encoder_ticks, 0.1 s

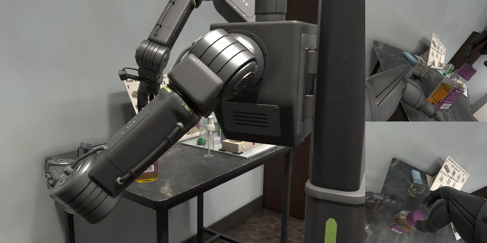R joints 138 2 -133 121 98 -69 146, 428 -66 191, 0 0 -100, 68 -73 0, 39, tips 13 15 105, 20 66 106, 5 67 105, -8 34 55, -18 33 50. L joints 38 30 -57 77 133 -52 -13, 469 -8 63, -58 -78 -23, -80 61 -3, 79, tips 12 7 104, 18 -84 106, 3 -86 105, -10 -86 102, -24 -85 88. Torso joints 651. Base. Camera -190 805 397, 48 -85 -20, -87 -49 -1
3619,2074,530,3420,3163,1268,3706,39,13,15,105,20,66,106,5,67,105,-8,34,55,-18,33,50,2482,2391,1398,2925,3558,1461,1899,79,12,7,104,18,-84,106,3,-86,105,-10,-86,102,-24,-85,88,651,0,0,2048

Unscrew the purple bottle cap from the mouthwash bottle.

3619,2074,530,3421,3163,1268,3706,38,12,10,105,20,69,106,5,68,106,-8,34,56,-17,33,50,2481,2391,1397,2929,3556,1466,1902,79,13,7,104,18,-85,106,3,-86,105,-11,-86,102,-24,-85,88,651,0,0,2048
